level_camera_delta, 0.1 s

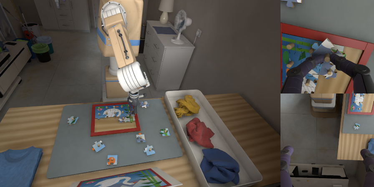R -390 189 858, 0 100 0, 19 0 -98, 126, tips 0 -74 146, 0 74 147. L 20 727 611, 0 100 0, 44 0 -90, 7, tips 0 12 146, 0 -12 146. Base. Camera 805, 7 68 73, 100 -10 0

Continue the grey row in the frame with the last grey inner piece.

R500500500500500500500 L467499487500480500493t500493497i500512495 B500500500
